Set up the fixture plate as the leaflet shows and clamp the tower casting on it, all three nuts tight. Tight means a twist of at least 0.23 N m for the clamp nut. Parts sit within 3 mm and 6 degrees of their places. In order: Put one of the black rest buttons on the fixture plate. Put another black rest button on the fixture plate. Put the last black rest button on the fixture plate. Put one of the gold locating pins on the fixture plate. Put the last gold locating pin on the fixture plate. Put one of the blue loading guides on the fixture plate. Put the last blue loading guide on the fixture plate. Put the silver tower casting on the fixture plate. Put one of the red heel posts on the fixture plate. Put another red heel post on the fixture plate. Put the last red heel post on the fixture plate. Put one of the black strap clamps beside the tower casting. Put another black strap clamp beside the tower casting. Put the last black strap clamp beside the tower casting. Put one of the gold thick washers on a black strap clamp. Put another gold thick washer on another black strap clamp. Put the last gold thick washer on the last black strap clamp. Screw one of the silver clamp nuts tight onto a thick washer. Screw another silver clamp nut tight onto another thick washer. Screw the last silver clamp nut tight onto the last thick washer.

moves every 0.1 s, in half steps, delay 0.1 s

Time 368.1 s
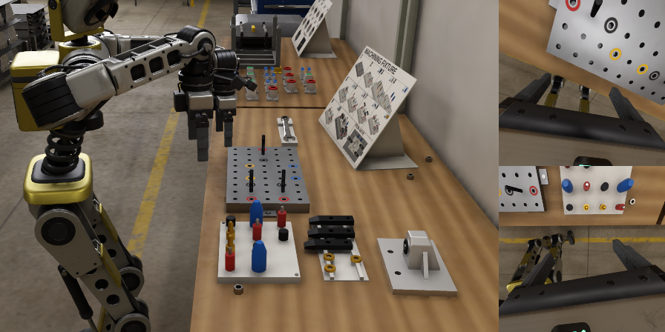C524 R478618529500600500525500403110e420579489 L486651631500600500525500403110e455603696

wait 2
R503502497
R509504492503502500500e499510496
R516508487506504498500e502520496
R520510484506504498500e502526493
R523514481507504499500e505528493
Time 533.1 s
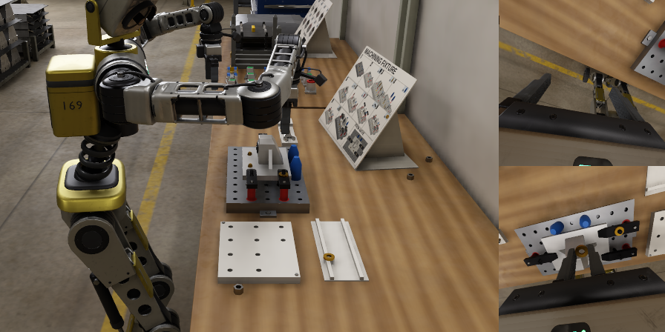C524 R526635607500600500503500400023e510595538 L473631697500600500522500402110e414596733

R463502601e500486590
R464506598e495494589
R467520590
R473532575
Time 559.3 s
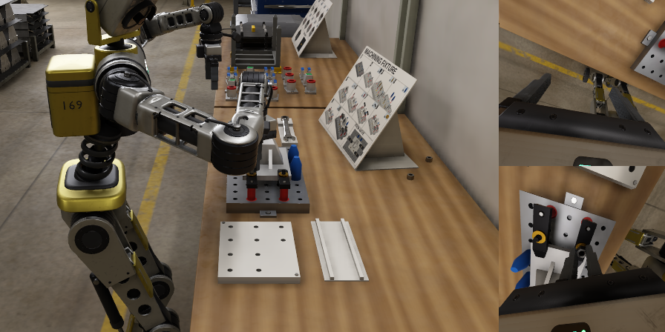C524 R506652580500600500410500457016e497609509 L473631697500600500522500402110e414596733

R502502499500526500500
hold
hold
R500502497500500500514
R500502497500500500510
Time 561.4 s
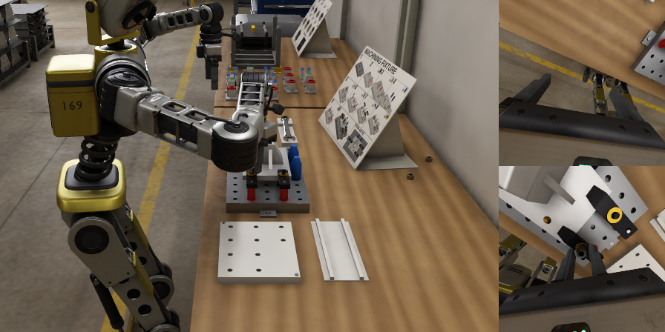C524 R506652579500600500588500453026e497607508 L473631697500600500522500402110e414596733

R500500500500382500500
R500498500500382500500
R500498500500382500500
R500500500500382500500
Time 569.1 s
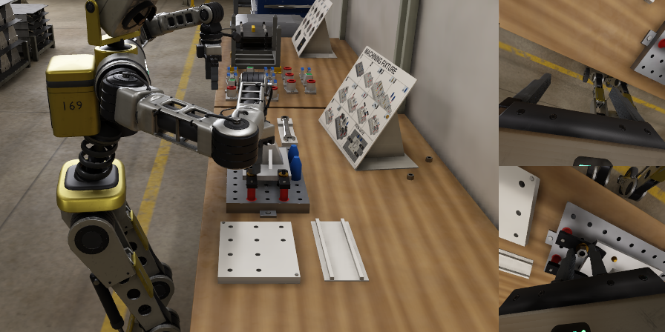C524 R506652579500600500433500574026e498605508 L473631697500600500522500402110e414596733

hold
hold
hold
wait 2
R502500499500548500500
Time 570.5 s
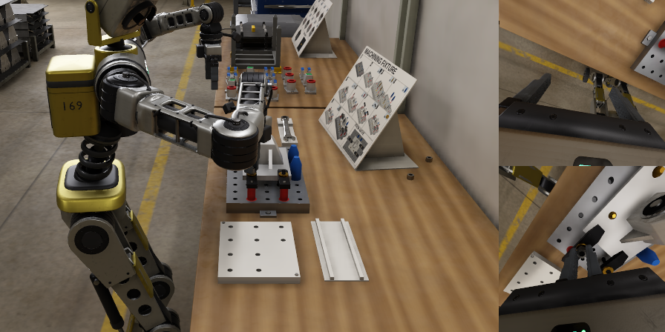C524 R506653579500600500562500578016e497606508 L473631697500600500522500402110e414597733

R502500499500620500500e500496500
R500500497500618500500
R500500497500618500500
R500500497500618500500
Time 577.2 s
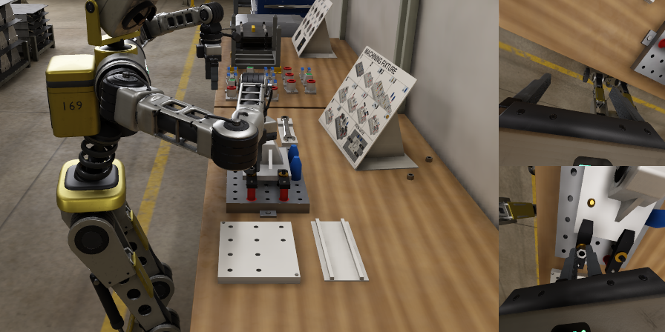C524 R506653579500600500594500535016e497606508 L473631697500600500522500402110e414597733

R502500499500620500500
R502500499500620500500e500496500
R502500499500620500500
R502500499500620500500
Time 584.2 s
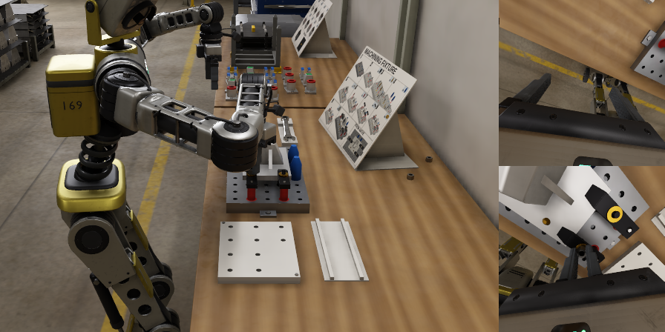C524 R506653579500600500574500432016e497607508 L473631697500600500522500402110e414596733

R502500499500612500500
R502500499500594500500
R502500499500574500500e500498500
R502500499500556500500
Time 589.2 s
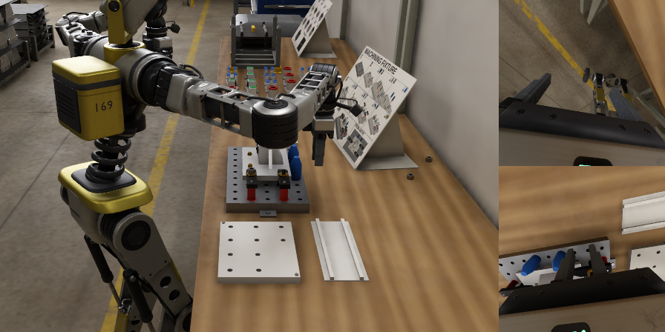C524 R548648587500600500510500400027e517599518 L426631718500600500566500425110e359596722

B507501570
B506500564
B505500556
B504500547
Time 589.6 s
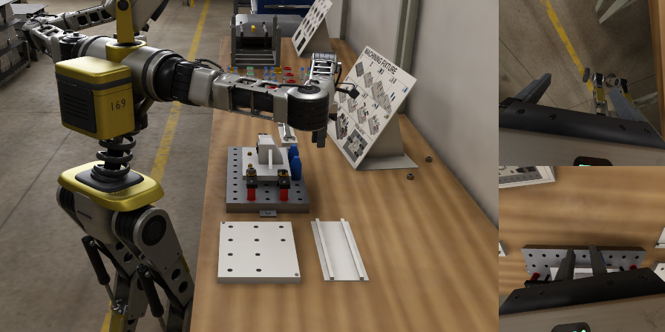C524 R550648616500600500530500405027e535599543 L404631719500600500580500440110e338596709

B504500536
B503500526
R500500497 L503500500 B501500514
L503500500
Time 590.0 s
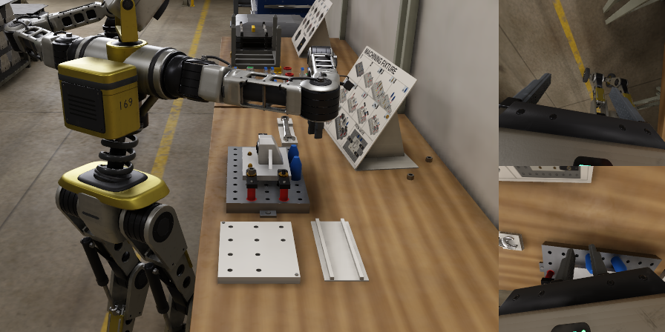C524 R549648630500600500539500408027e542599558 L394631718500600500585500448110e328596700

R500500497
hold
hold
hold
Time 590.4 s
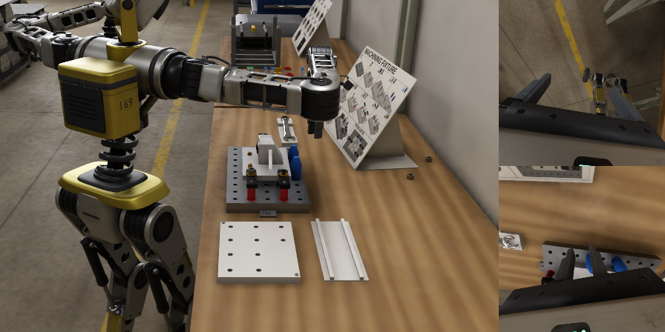C524 R549648630500600500539500408027e542599558 L394631718500600500585500448110e327596700

R515502493500492497500
R536504484502482496500
R564508471505470493500
R588512463507458489500
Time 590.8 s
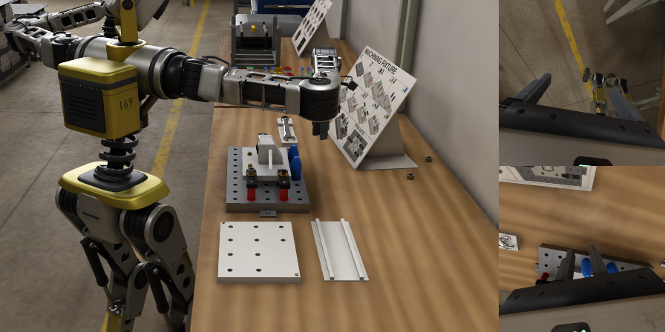C524 R554648627502600501548500412027e542598557 L394631718500600500585500448110e327596700

R600512458510450487500
R603514459510448487500
R605514464511446488500
R607516470512444490500
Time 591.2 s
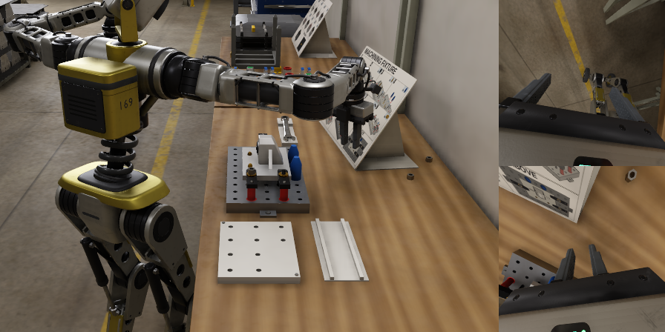C524 R576651619508599510576500435027e538596550 L394631718500600500585500448110e327596700

R609518482515444490500
R607522493517446492500
R599522505515448493500
R591522511513452494500
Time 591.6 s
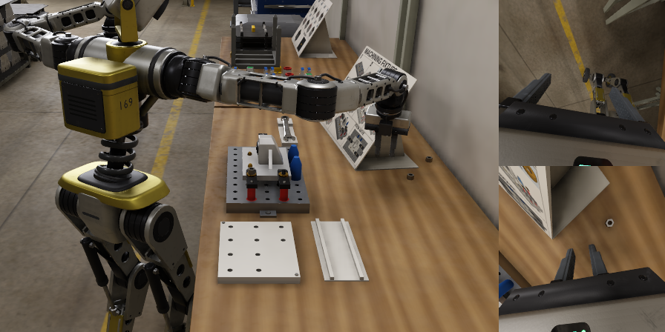C524 R599655615507597524595501470027e540597553 L394631718500600500585500448110e327596700

R575524514512460496500
R558528512509468498500
R547530511507474499500
R529532510504484499500
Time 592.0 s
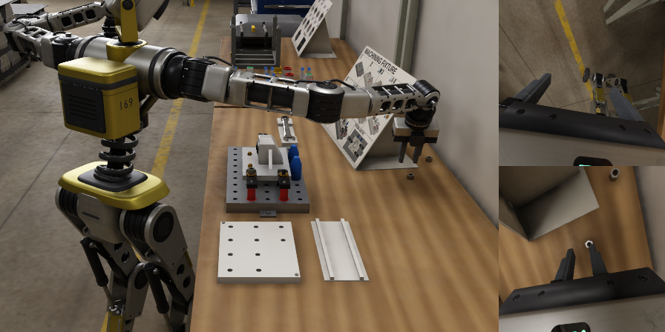C524 R614661617501595533600500497027e546604569 L394631718500600500585500448110e327596700

R511532507502494499500
R501524504
R500514503
hold
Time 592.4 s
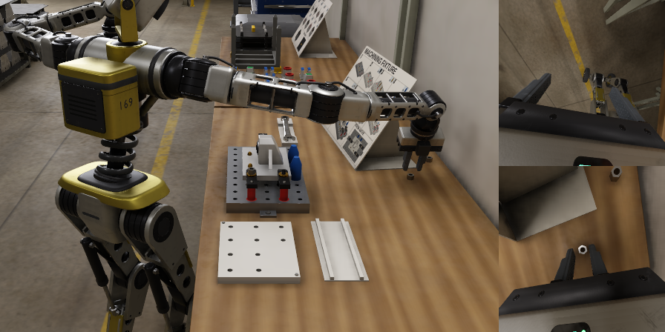C524 R616666618499594534600500502027e548608579 L394631718500600500585500448110e327596700

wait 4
R500500500
hold
hold
R500514497
R500526497500502500500
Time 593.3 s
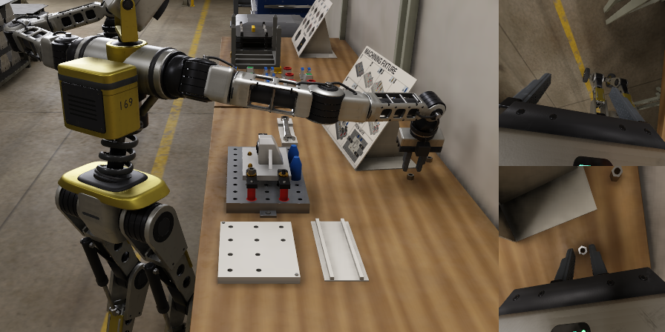C524 R616667618499594534600500502027e548608579 L394631718500600500585500448110e327596700

R500528497
R500522500500502500500
R500514500
hold
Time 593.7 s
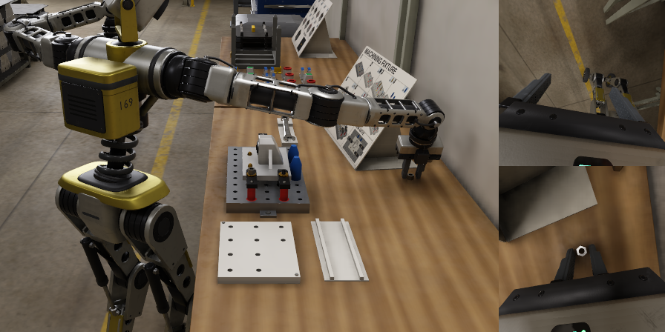C524 R616672618500594534600500500027e548610580 L394631718500600500585500448110e327596700

hold
R500498500500500500473
hold
hold
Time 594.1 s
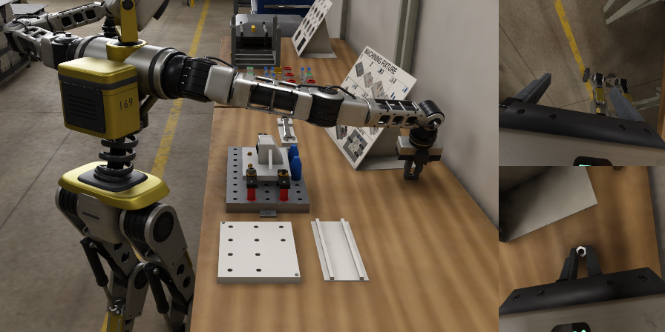C524 R616673618500594534600500500016e548610580 L394631718500600500585500448110e327596700

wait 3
R500484500
R494466499500498500500
R475444497500490500500e493470447
R452432495500480500500e490458426
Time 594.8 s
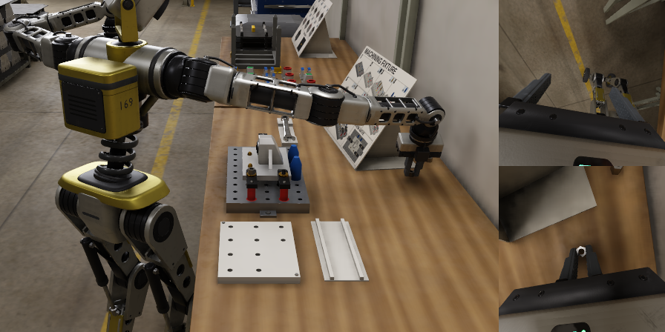C524 R616669618500594534600500501016e548609578 L394631718500600500585500448110e327596700

R427436492501470502500
R406452491501462502500
R394462490501456502500
R390466491501454502500
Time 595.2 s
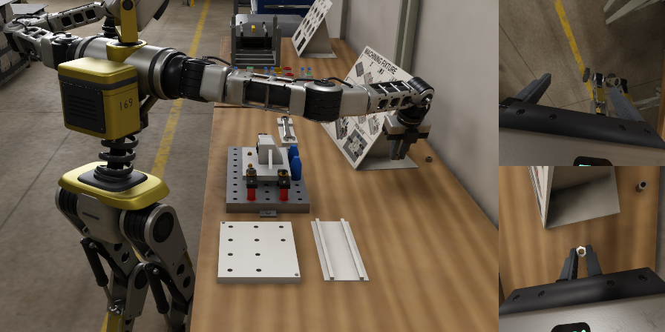C524 R602656616494594533598499521016e544601561 L394632718500600500585500448110e327597700

R391468498500452503500
R391470505500448503500
R392474515501444502500
R392478522501442502500
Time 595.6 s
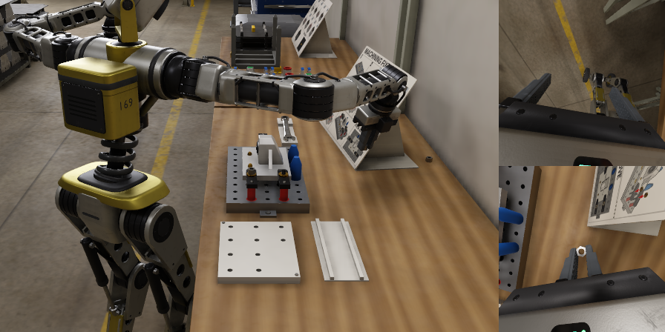C524 R579649615482594529585500553016e537595549 L394631718500600500585500448110e327596700

R394480531498442501500
R398484539498440501500
R399486540501438502500
R400486542501436502500
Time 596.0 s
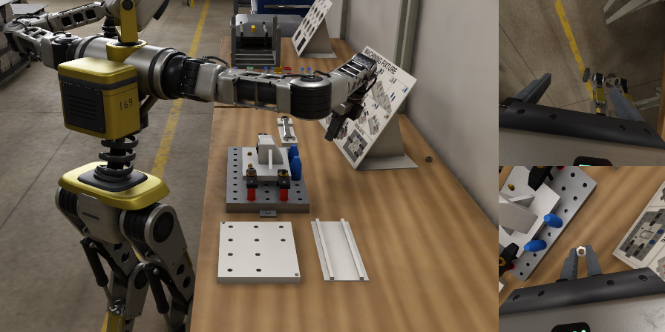C524 R556645621472594519555500583016e537595548 L394631718500600500585500448110e327596700

R400486542500438500500
R403486542500438500500
R403486542500440503500
R405488541500440503500
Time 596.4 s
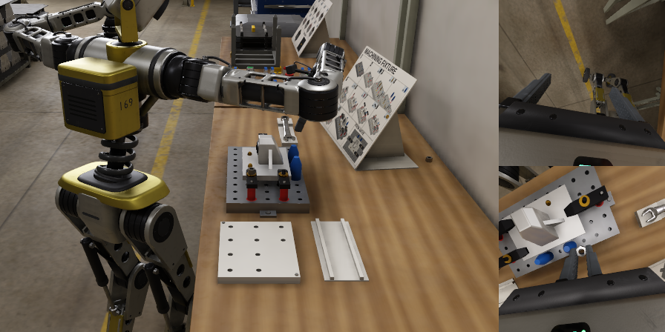C524 R535642630467594504512500599016e542598557 L394631718500600500585500448110e327596700

R412494537500444500500e527516581
R424500530500452500500e519512575
R451510519500470500500
R479520509501486502500
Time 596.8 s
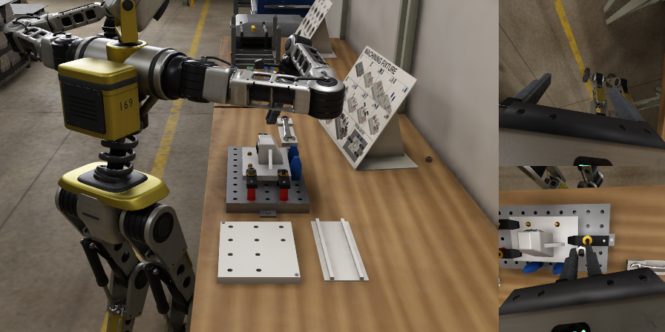C524 R516641638468594490471500596016e547602574 L394632718500600500585500448110e327597700

R495518504
R500510500
R500504500
R500502500
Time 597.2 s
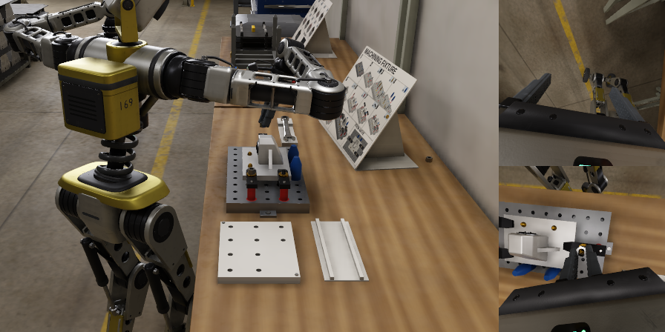C524 R514644639468594489465500594016e548604576 L394631718500600500585500448110e327597700

hold
hold
hold
R500508500
R501518502
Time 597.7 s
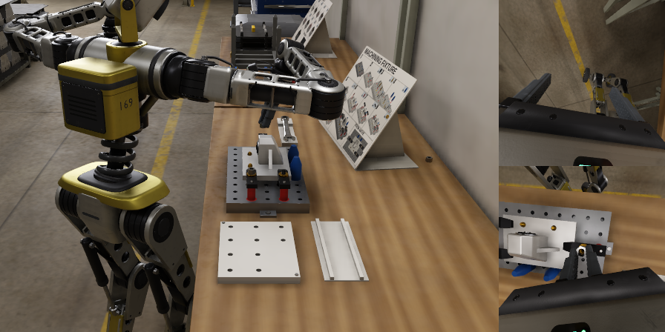C524 R514644639468594489465499594016e548604576 L394631718500600500585500448110e327597700

R501524502
R501524502
R500518500
R500512500
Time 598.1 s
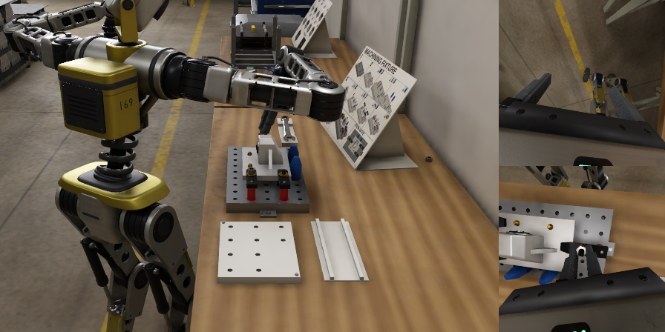C524 R514649640468594488465500594016e548605576 L394631718500600500585500448110e327597700

R500508500
R500508500
R500508500
R500508500
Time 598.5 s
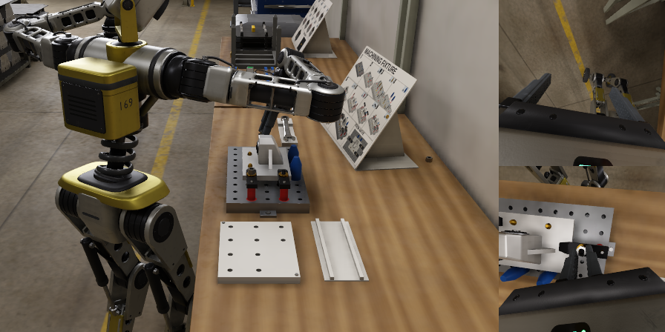C524 R514651640468594489466499594016e548606576 L394631718500600500585500448110e327597700

R499506498
hold
R497506500
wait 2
R499506498498500501515
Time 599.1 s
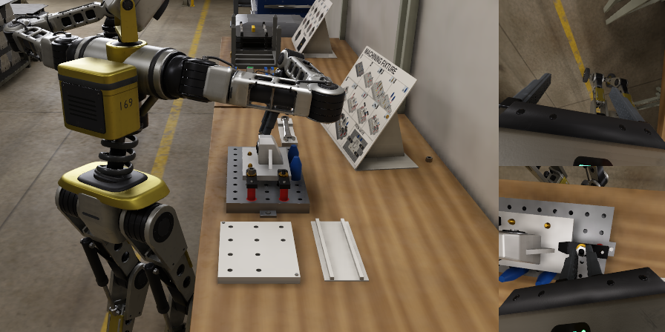C524 R514651640468594489466500594016e548606576 L394631718500600500585500448110e327597700

R499506498500500500511
R498502501500500500500
hold
R500500500500490497500
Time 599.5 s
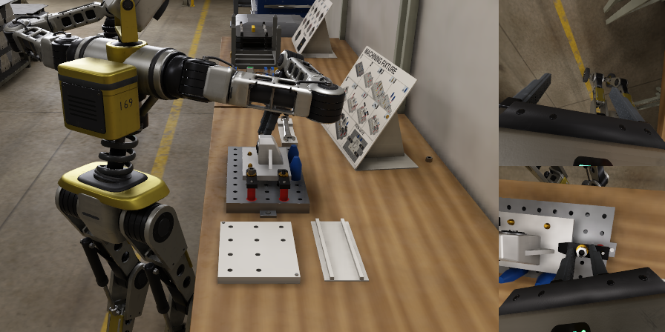C524 R514652640468594488466500594027e548606576 L394631718500600500585500448110e327597700

R500500500504470492500
R500498500509446485500
R500498500517424479500
R502498499522412477500
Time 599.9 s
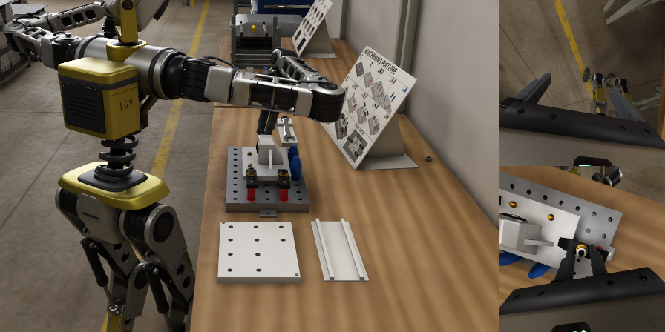C524 R514652640479597485440500580027e548607579 L394631718500600500585500448110e327597700

R503498500526408479500
R501498502524418486500
R500500500519434492500
R502500499512458496500
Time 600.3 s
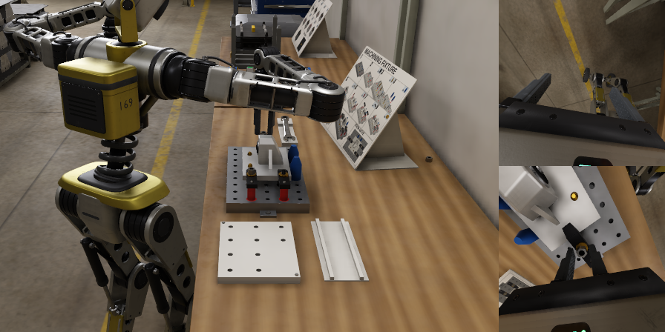C524 R514652640499600496404500530027e548607579 L394631718500600500585500448110e327597700

R500500500504482499500
R500500500501496502473
hold
hold
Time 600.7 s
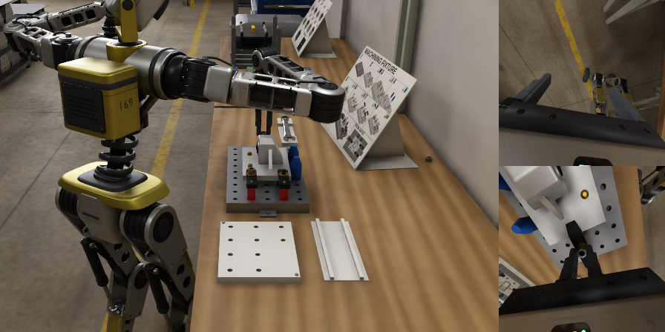C524 R514652640500600500401500516016e548606576 L394631718500600500585500448110e327597700

hold
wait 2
R500500500500550500500
R500500500500598500500e500494503
R500500500500618500500
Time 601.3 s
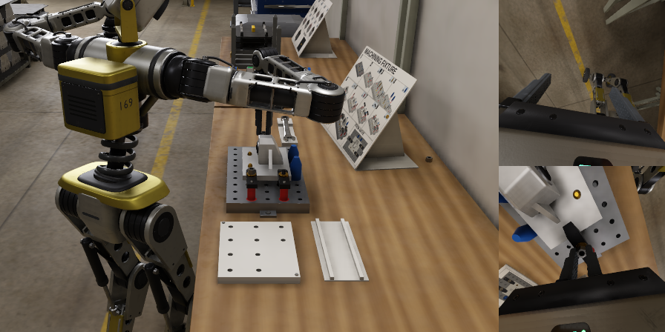C524 R514652640500600500408500540016e548606576 L394631718500600500585500448110e327597700

R502500499500620500500
R502502499500620500500
R502502499500618500500
R500502500500618500500
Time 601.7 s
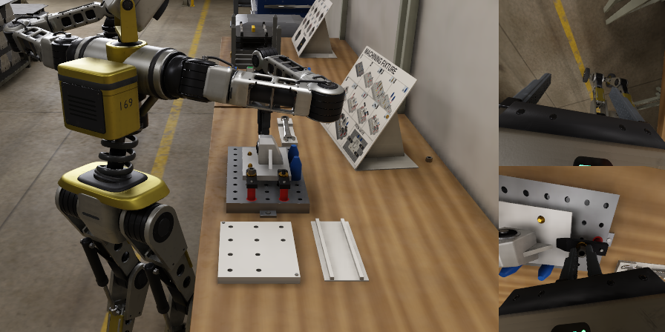C524 R514652640500600500472500596016e548606576 L394631718500600500585500448110e327597700

R500502500498620501500
R500502500498620501500e502496499
R502502499500620500500
R502502499500620500500
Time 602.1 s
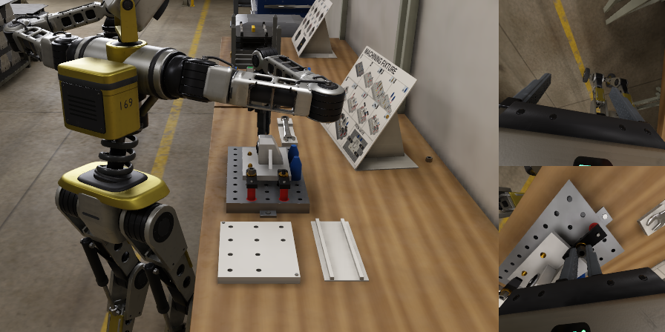C524 R514652640500600500556500583016e548606576 L394631718500600500585500448110e327596700

R502502499500620500500
R500502500500618500500
R500502500500618500500
R500502500500620500500
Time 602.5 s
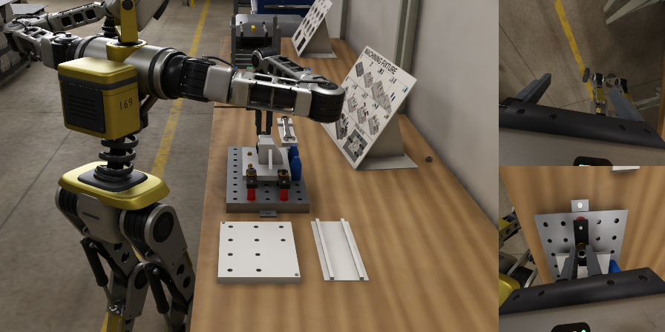C524 R514652640500600500600500510016e548606576 L394631718500600500585500448110e327596700

R502502499500620500500
R502502499500620500500e500494497
R500502500500620500500
R500502500500620500500
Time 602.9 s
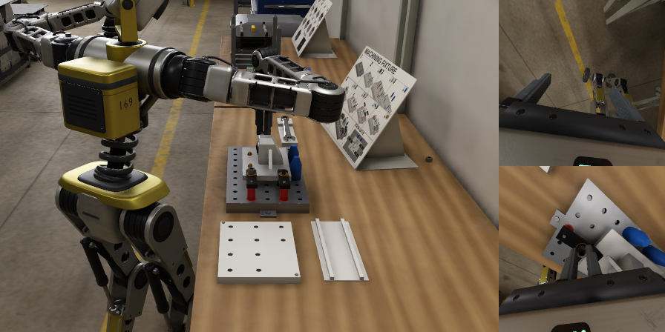C524 R514652640500600500570500429016e548606576 L394631718500600500585500448110e327596700

R500502500500618500500
R500502500500618500500
R500502500500620500500
R500502500500620500500
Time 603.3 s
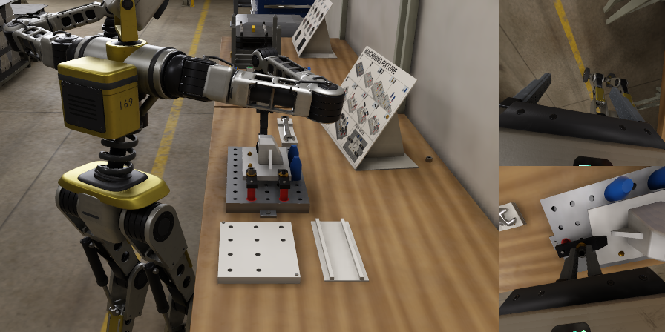C524 R514652640500600500490500400016e548606577 L394631718500600500585500448110e327596700

R500502500500610500500
R500502500500570500500
R500502500500526500500
hold
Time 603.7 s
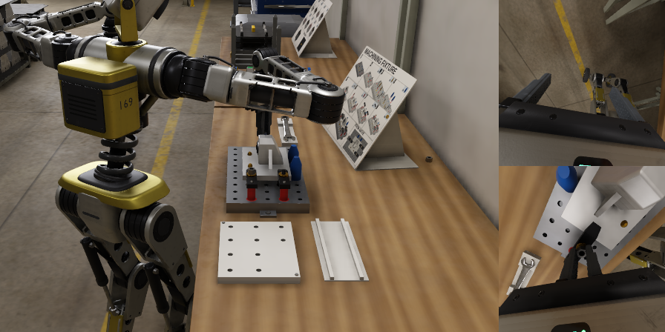C524 R514652640500600500433500426016e548607577 L394631718500600500585500448110e327596700

R500502500500500500500
hold
hold
R500502500500498500515
R500502500500498500510
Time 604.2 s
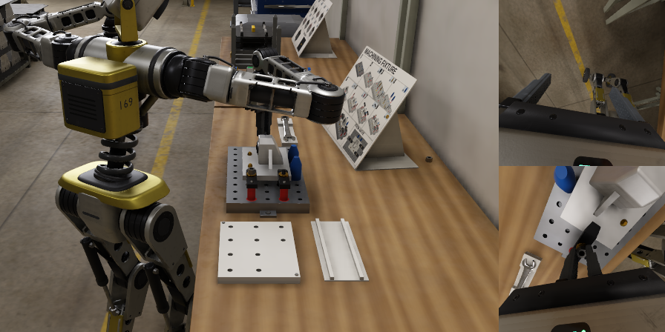C524 R514652640500600500432500427017e548607577 L394631718500600500585500448110e327596700

hold
hold
R500500500500492500500
R500500500500452500500e502490499
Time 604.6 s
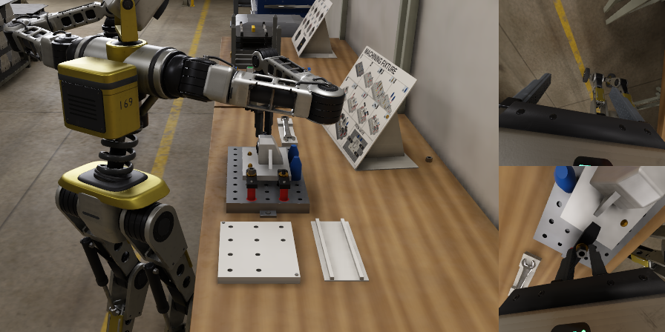C524 R514652640500600500433500426026e548607577 L394631718500600500585500448110e327596700

R500500500500408500500
R500500500500386500500
R500500500500382500500
R500500500501382502500
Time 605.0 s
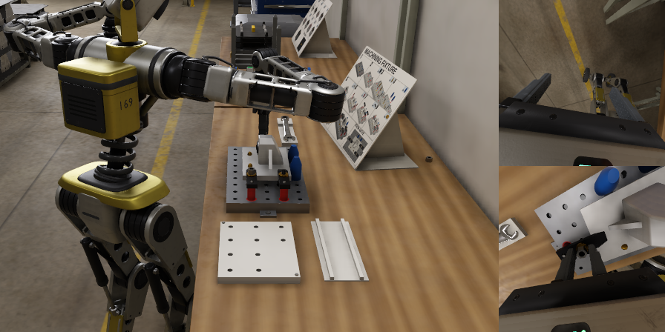C524 R514652640500600500493500400026e548606577 L394631718500600500585500448110e327596700

R500500500500382500500
R500500500500382500500
R500500500500382500500
R500500500500382500500
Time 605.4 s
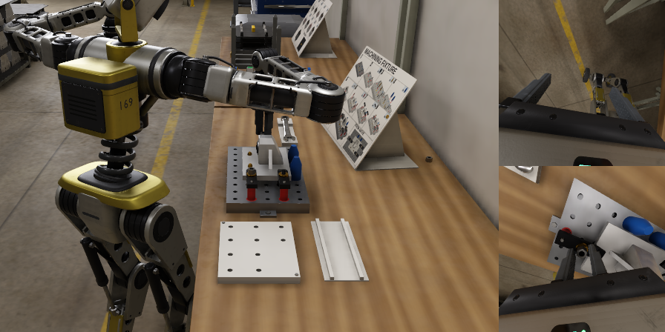C524 R514652640500600500572500430026e548606576 L394631718500600500585500448110e327596700

R500500500500382500500
R500498500500382500500e500494503
R500498500500382500500
R500500500500382500500
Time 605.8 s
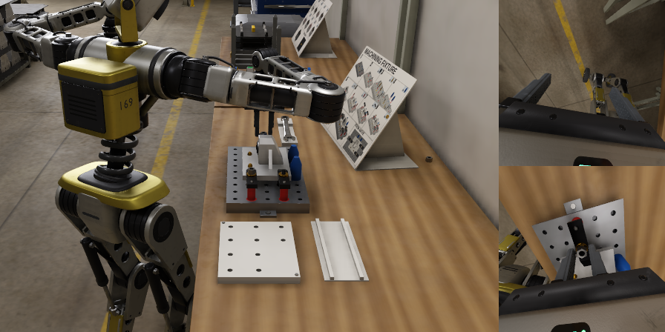C524 R514652640500600500600500510026e548606576 L394631718500600500585500448110e327596700

R500502500500382500500
R500500500500380500500
R500500500500380500500
R500500500500382500500
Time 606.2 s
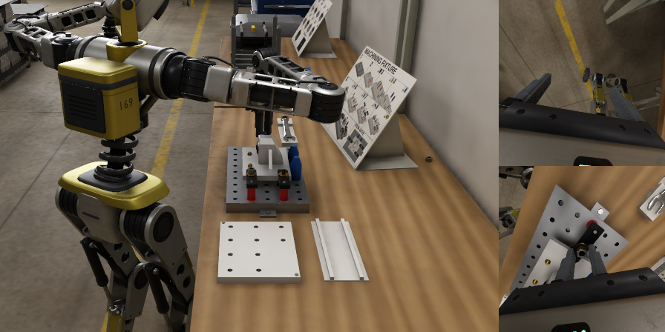C524 R514652640500600500556500583026e548606576 L394631718500600500585500448110e327596700

R500500500500382500500e502492499
R500500500500382500500
R500498500502382499500
R500500500500382500500
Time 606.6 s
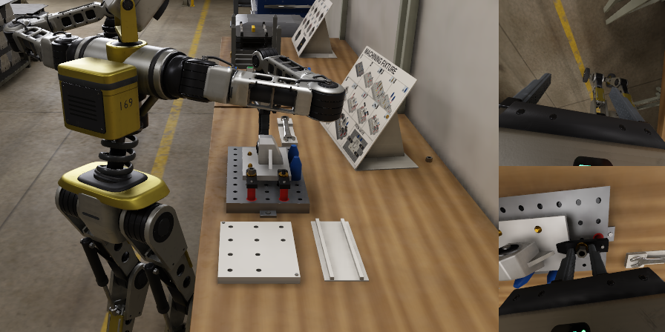C524 R514652640500600500473500596026e548605576 L394631718500600500585500448110e327597700

R502500499500382500500
R500500500500382500500
R500500500500390500500
R500500500500430500500
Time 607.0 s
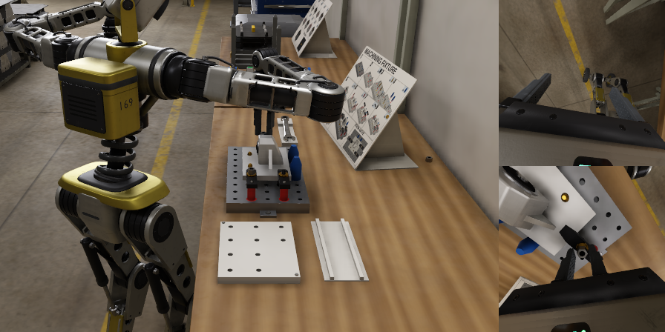C524 R514652640500600500409500541026e548606576 L394631718500600500585500448110e327597700

R500500500500474500474
hold
hold
hold
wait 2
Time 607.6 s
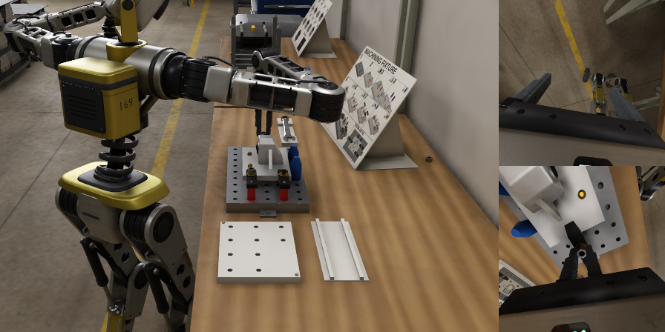C524 R514652640500600500402500521016e548606576 L394631718500600500585500448110e327597700

R500500500500548500500
R500500500500598500500
R500500500500616500500
R500500500500618500500e500494500
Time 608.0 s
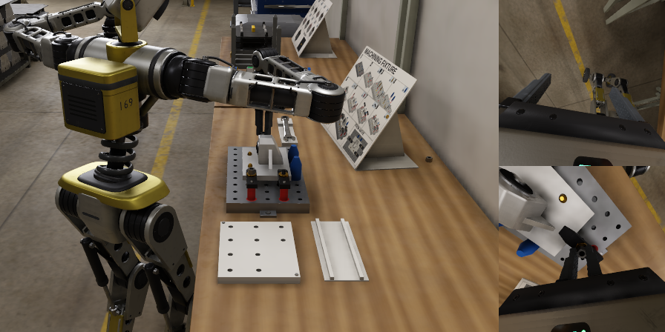C524 R514652640500600500422500562016e548606576 L394631718500600500585500448110e327597700

R500500500500618500500
R500500500500618500500
R500500500500618500500
R500500500500618500500
